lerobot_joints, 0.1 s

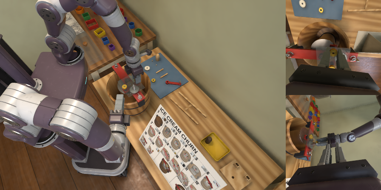R joints 13 29 49 100 -105 -91 93, 330 -28 387, -4 100 0, 0 0 100, 17. L joints -5 15 36 110 0 18 -144, 367 161 270, 0 0 -100, 52 -85 0, 24. Torso joints 833. Base. Camera 508 -413 1078, -11 51 -86, 99 8 -8
{"right_j1.pos": 12.5, "right_j2.pos": 28.6, "right_j3.pos": 48.6, "right_j4.pos": 100.2, "right_j5.pos": -105.1, "right_j6.pos": -90.6, "right_j7.pos": 92.5, "right_grip.pos": 18, "left_j1.pos": -5.1, "left_j2.pos": 15.4, "left_j3.pos": 36.4, "left_j4.pos": 110.0, "left_j5.pos": 0.3, "left_j6.pos": 18.1, "left_j7.pos": -143.6, "left_grip.pos": 26, "t1.pos": 832.9, "forward.pos": 0.0, "left.pos": 0.0, "turn_left.pos": 0.0}

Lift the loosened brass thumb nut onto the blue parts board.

{"right_j1.pos": 12.5, "right_j2.pos": 28.6, "right_j3.pos": 48.6, "right_j4.pos": 100.2, "right_j5.pos": -105.1, "right_j6.pos": -90.6, "right_j7.pos": 92.6, "right_grip.pos": 18, "left_j1.pos": -5.2, "left_j2.pos": 15.4, "left_j3.pos": 36.3, "left_j4.pos": 110.0, "left_j5.pos": 0.1, "left_j6.pos": 18.2, "left_j7.pos": -115.3, "left_grip.pos": 0, "t1.pos": 832.9, "forward.pos": 0.0, "left.pos": -0.1, "turn_left.pos": 0.0}
